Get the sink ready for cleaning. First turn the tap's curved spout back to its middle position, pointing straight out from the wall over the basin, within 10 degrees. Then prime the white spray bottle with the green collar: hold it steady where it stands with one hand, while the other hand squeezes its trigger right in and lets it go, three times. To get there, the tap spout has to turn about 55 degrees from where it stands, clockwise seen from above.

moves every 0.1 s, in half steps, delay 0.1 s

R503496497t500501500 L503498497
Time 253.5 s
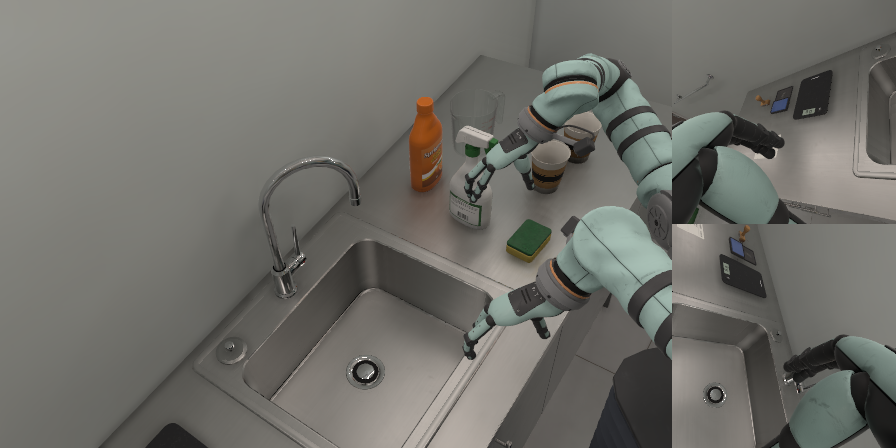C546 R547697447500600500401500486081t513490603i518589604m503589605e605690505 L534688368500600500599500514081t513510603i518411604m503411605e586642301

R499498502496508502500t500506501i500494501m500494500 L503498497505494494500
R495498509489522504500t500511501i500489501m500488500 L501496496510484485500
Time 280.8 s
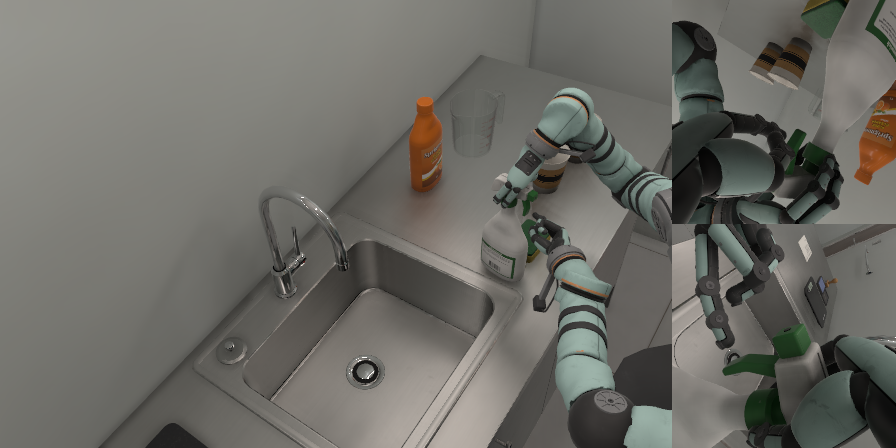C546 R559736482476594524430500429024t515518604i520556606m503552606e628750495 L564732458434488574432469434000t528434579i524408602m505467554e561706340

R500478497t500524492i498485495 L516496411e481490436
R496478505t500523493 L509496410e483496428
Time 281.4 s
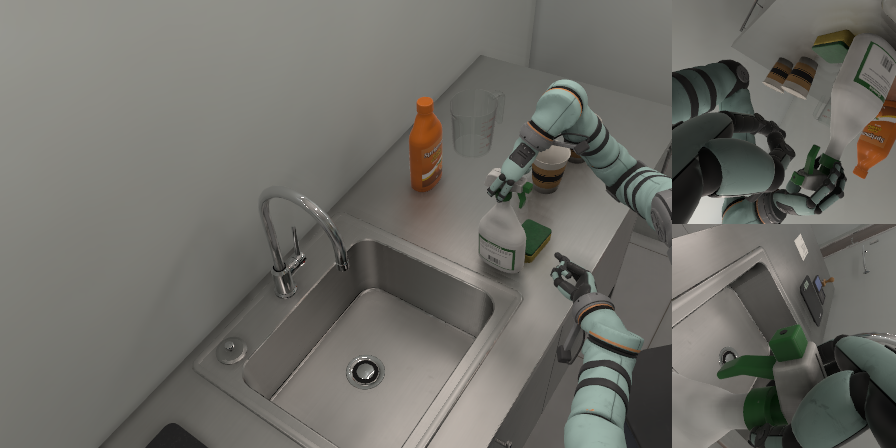C546 R556733484476594524430500429024t514518604i521557606m502553606e625747497 L567732434434488574432469434000t528434579i524408602m505467554e557704322

R472492547 Le500500503
R474492552
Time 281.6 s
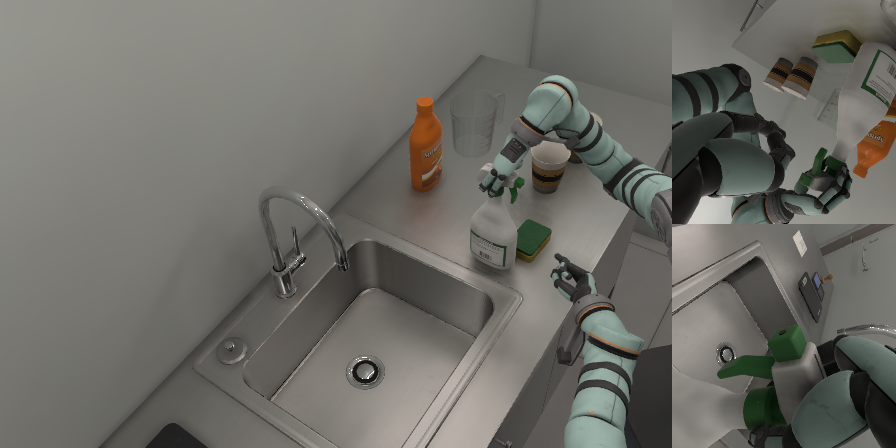C546 R551733490476594523430500429024t514518604i520557606m502553606e623745498 L567732434434488574432469434000t528434579i524408602m505467554e557704322

R476490556
R485488558
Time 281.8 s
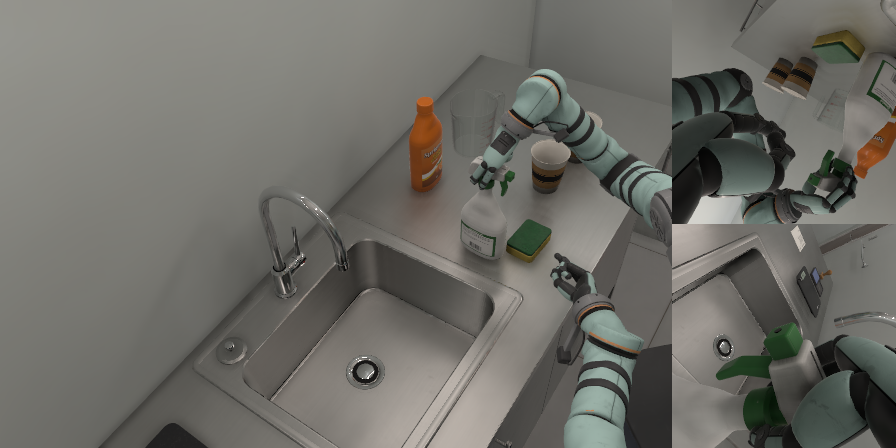C546 R548734497476594523430500428024t513518604i520557606m502553606e621743500 L566732435434488574432469434000t528434579i524408602m505467554e557704322

R490490560
R499490560e495486506
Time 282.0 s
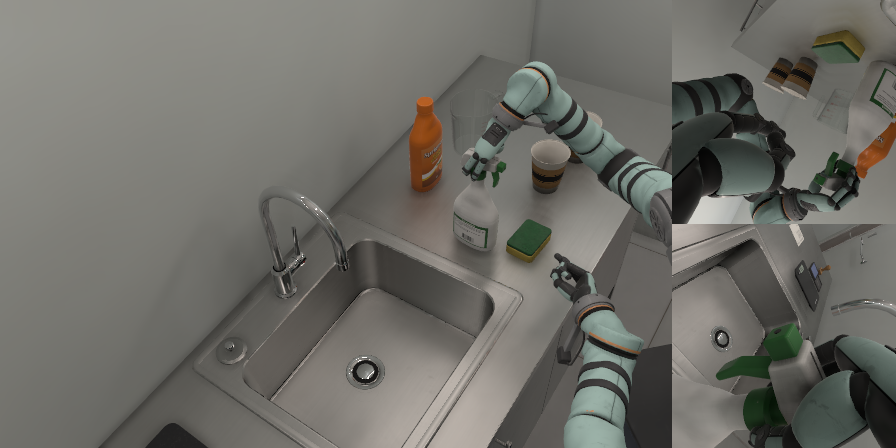C546 R546733504476594523430500428024t513518604i520557606m502553606e621741501 L566732434434488574432469434000t528434579i524408602m505467554e557704322

R504490556e495486506
R506490548e503482508
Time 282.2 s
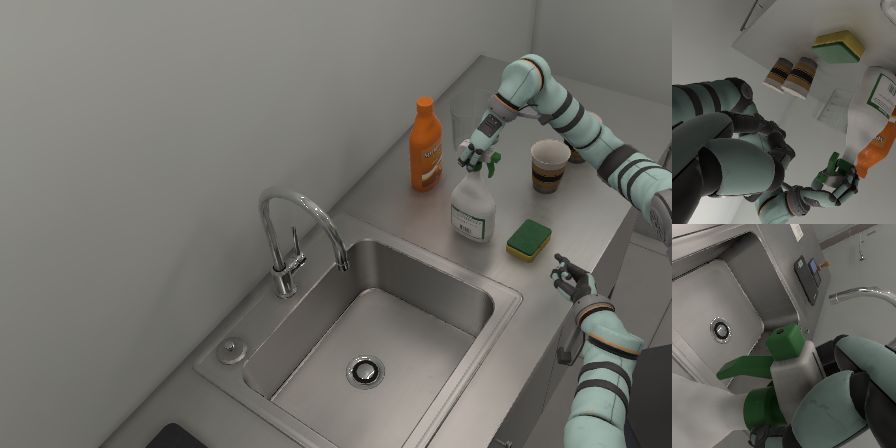C546 R545733511476594523430500429024t513519604i520557606m502553606e620739501 L567732434434488574432469434000t528434579i524408602m505467554e557704322

R509490539
R509490529
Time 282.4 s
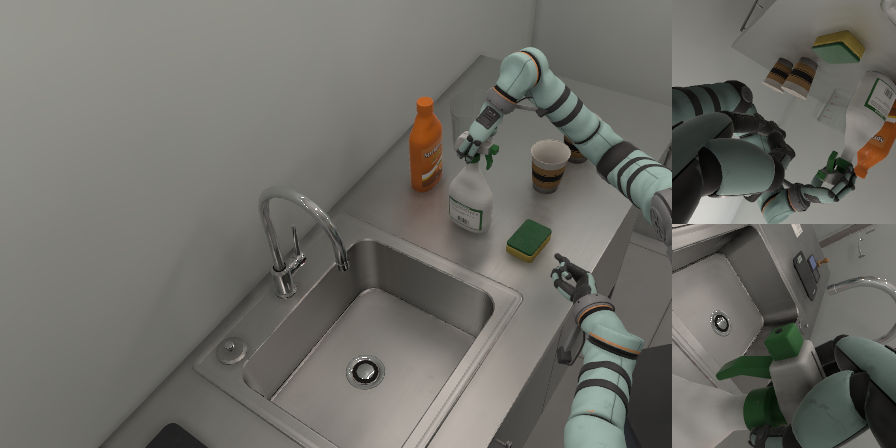C546 R546734515476594523430500429024t513519604i520557606m502553606e621738502 L567732434434488574432469434000t528434579i524408602m505467554e557704322

R510492519
R508496509t501519495i497485495
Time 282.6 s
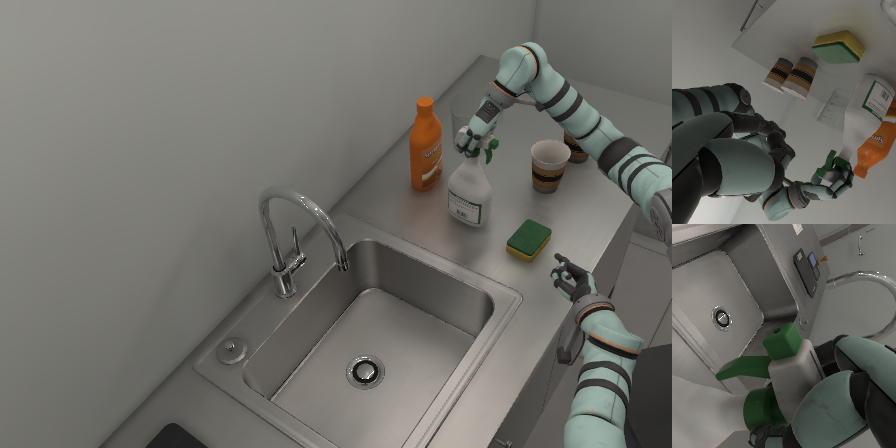C546 R546734520476594523430500429024t513519604i520557606m502553606e621736503 L566732434434488574432469434000t528434579i524408602m505467554e557704321

R504498501m501494497
R503502497
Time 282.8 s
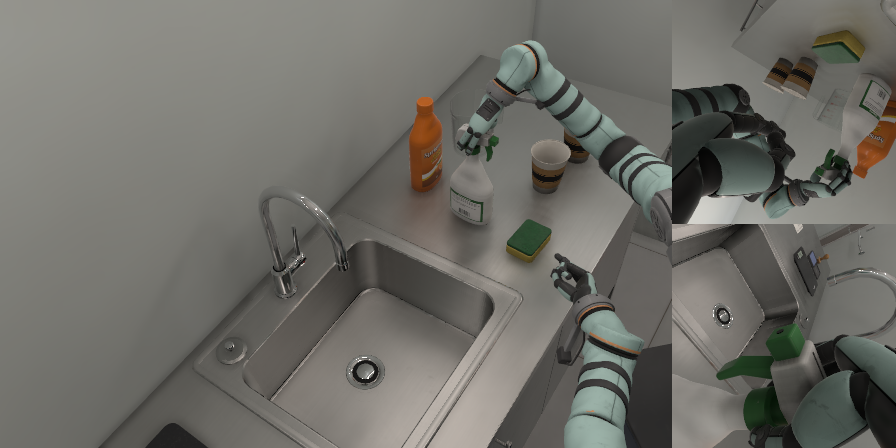C546 R547734521476594524430500429024t513518604i520557606m502553606e622737503 L567732434434488574432469434000t528434579i524408602m505467554e557704321

R504506495
R505504497
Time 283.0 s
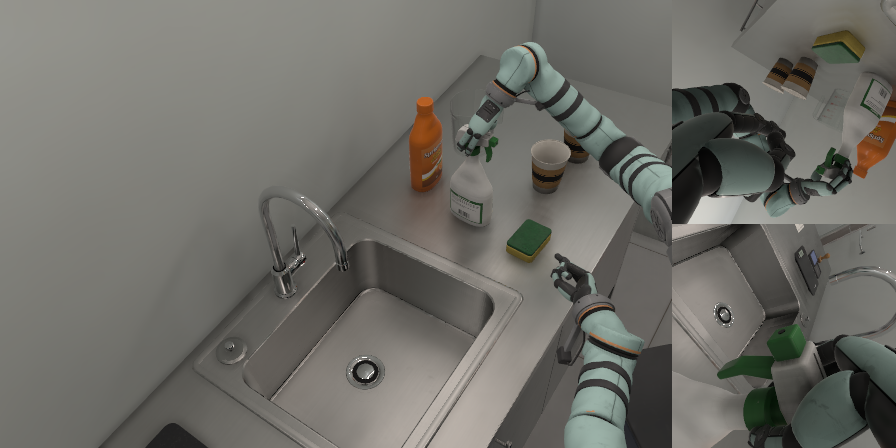C546 R547736521476594524430500429025t514518604i519557606m502553606e622738502 L567732434434488574432469434000t528434579i524408602m505467554e557704321

R507500498
hold
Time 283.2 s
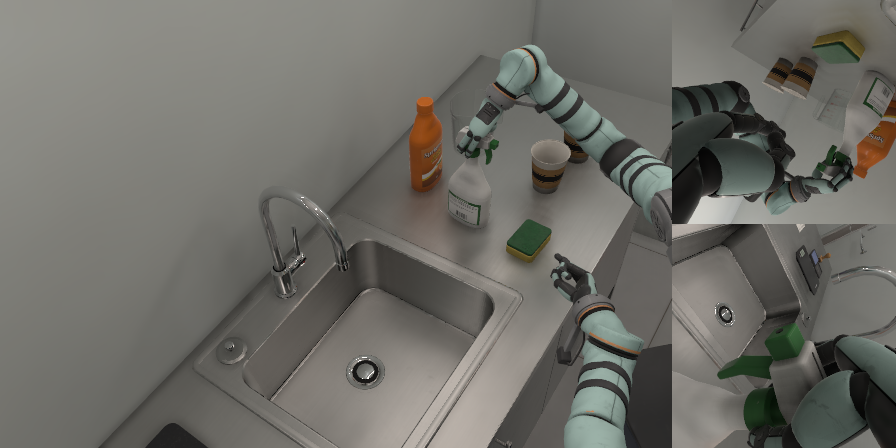C546 R547736521476594524430500429025t514518604i519557606m502552605e622738502 L567732434434488574432469434000t528434579i524408602m505467554e557704322

R506498500
R504498501
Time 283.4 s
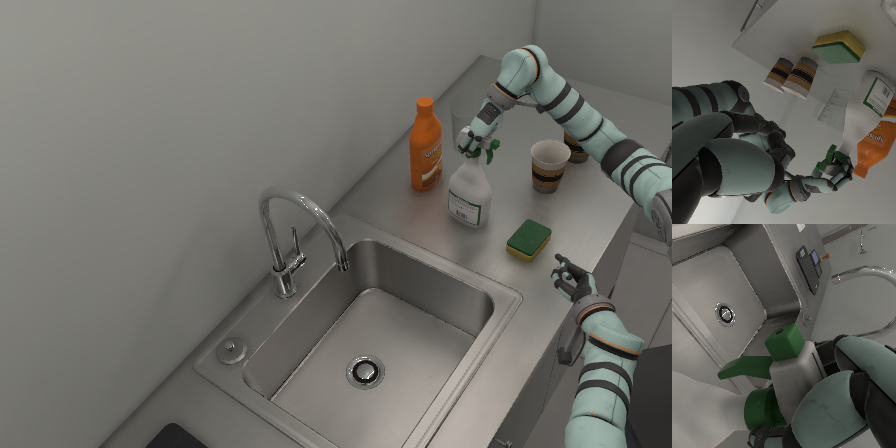C546 R547736521476594524430500429024t513518604i519557606m502552605e623738502 L567732434434488574432469434000t528434579i524408602m505467554e557704322

hold
hold
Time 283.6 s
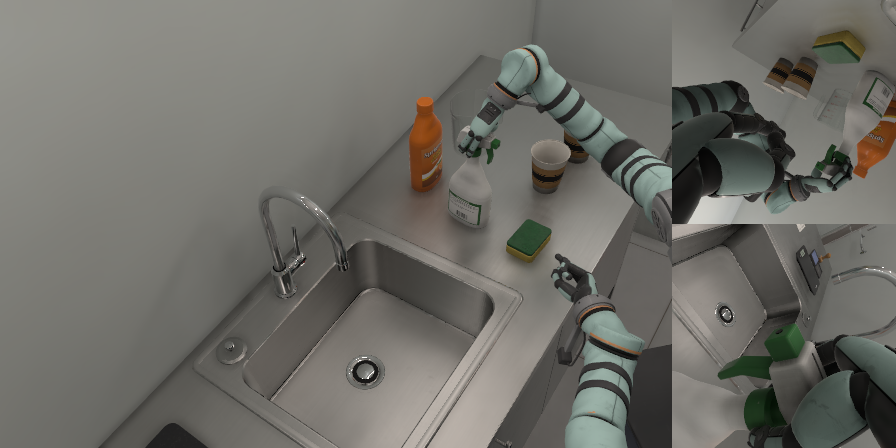C546 R547736522476594524430500429024t513518604i519557606m502552605e623738502 L567732434434488574432469434000t528434579i524408602m505467554e557704322

hold
R503502497t500516496i499489497m501497499
Rt500505499i499496499m500499500
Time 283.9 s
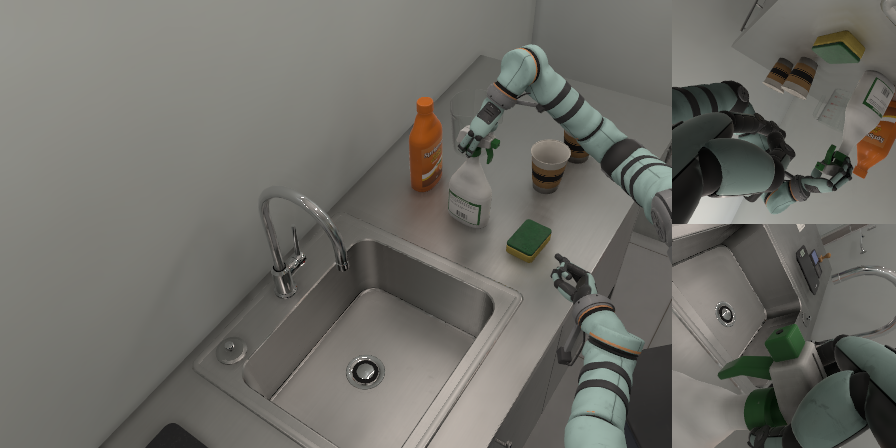C546 R547736522476594524430500429024t513518604i519557606m502552605e623738502 L567732434434488574432469434000t528434579i524408602m505467554e557704322

Rt500499500i500501500m500501500
Rt501499500i500501500m500501500
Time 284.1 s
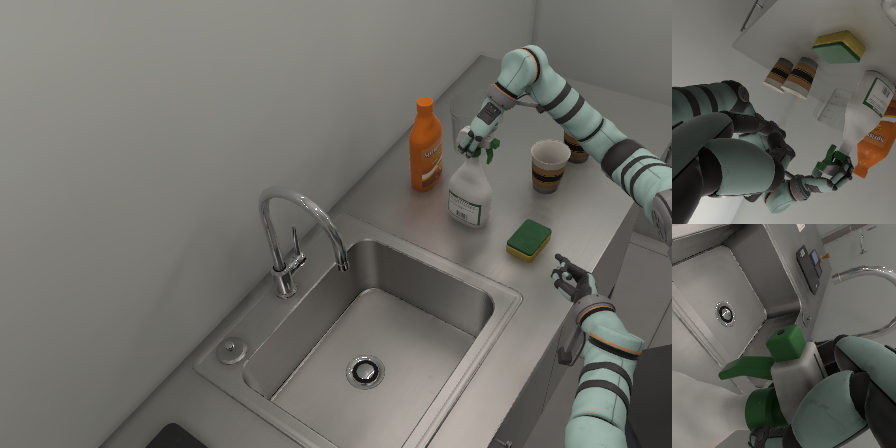C546 R547736521476594524430500429026t513517604i519557606m502553606e623738502 L567732434434488574432469434000t528434579i524408602m505467554e557704322

R503500500t501498500i500502500m500502500
Rt501498500i500502500m500502500
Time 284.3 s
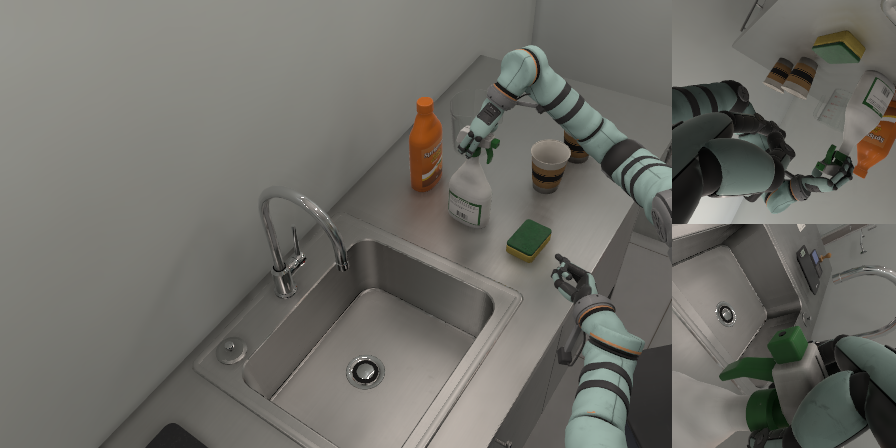C546 R547737522476594524430500429029t513516604i519559606m502555606e623738502 L567732434434488574432469434000t528434579i524408602m505467554e557704322

Rt501495500i500506500m500507500
Rt500493500i500508500m501513499
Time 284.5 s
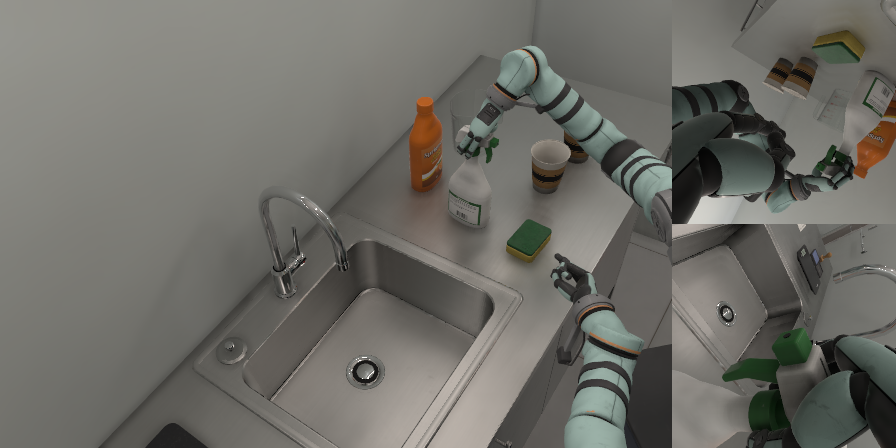C546 R547737522476594524430500429031t513515604i519559606m502556606e623738502 L567732434434488574432469434000t528434579i524408602m505467554e557704322

Rt499496500i499506500m501513499
Rt499500500m501507499
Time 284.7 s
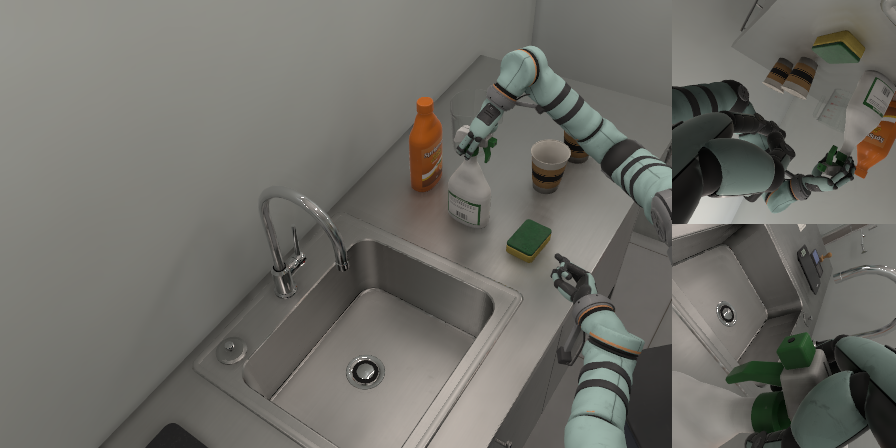C546 R547737522476594524430500429042t513510605i519565606m502564605e623738502 L567732434434488574432469434000t528434579i524408602m505467554e557704322

R503492497t500501500i499502500m501502500
R509464492t500495500i499507500m501505500
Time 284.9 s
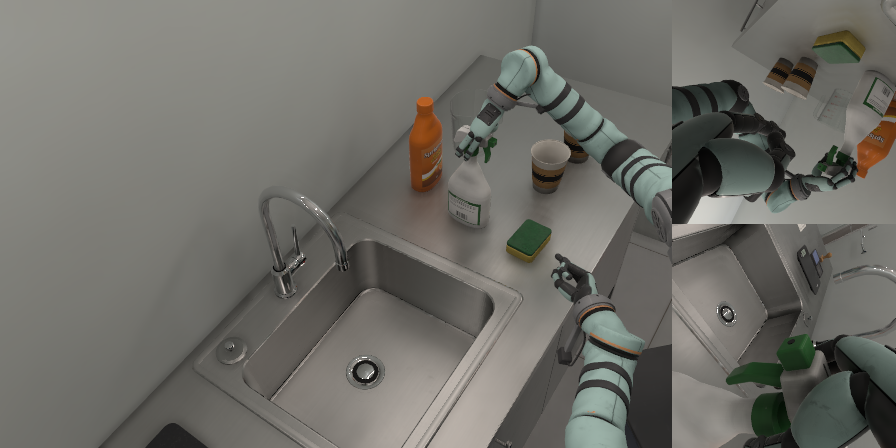C546 R547737522476594524430500429045t513510604i518566606m503569605e623738502 L567732434434488574432469434000t528434579i524408602m505467554e557704322

R517434483t500492500i500509499m500507500
R520424480
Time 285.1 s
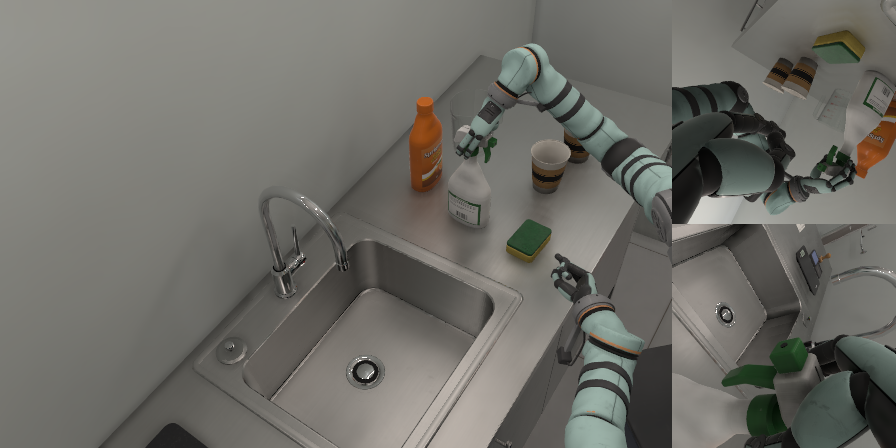C546 R548734521476594524430500429046t513510605i518568606m503569605e623736503 L567732434434488574432469434000t528434579i524408602m505467554e557704322

R520422480i500504500
R520422480
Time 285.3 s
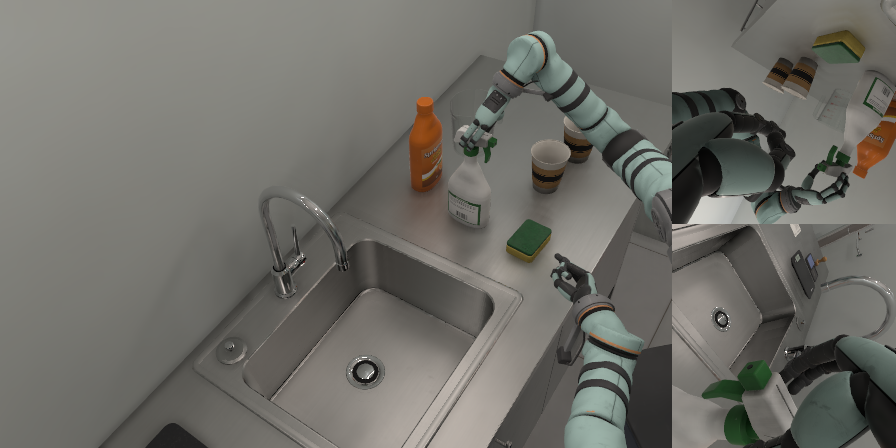C546 R550724519476594524430500429059t513504605i518575605m503575605e623729505 L567732434434488574432469434000t528434579i524408602m505467554e557704322

R520424477
R524434466
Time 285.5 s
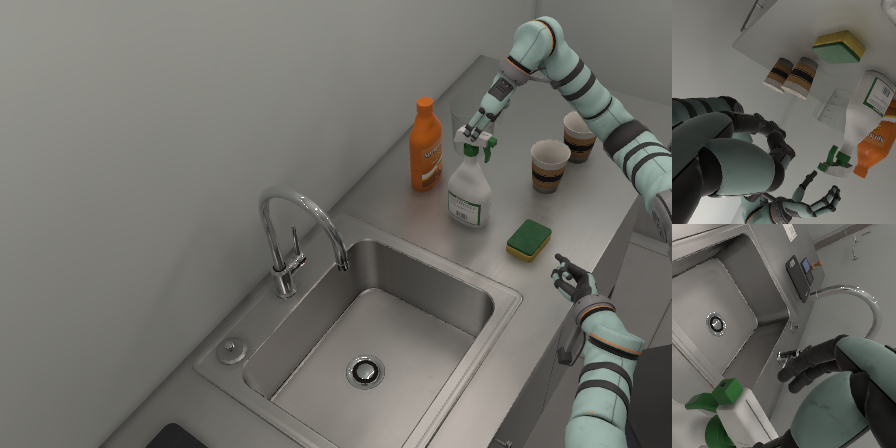C546 R552715516476594524430500429060t513503605i518576606m503576605e623724507 L567732434434488574432469434000t528434579i524408602m505467554e557704322

R532448454e500486503
R538468443
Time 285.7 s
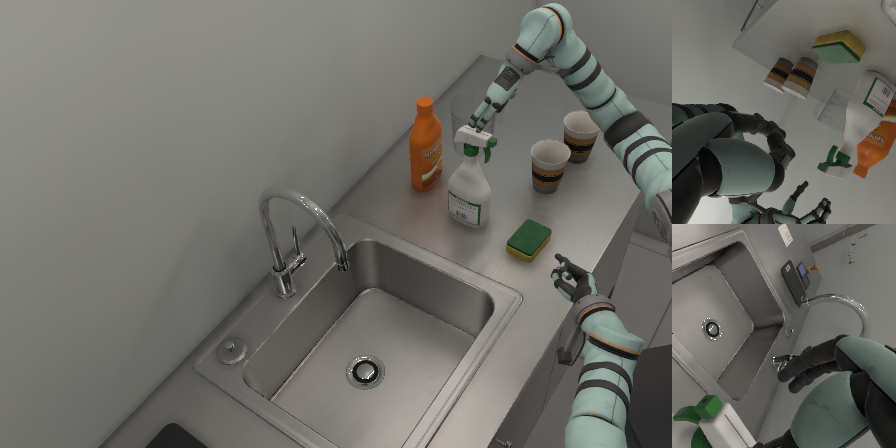C546 R555709512476594524430500429060t513503605i518576606m503576605e623722507 L567732434434488574432469434000t528434579i524408602m505467554e557704322

R539486439
R525494461
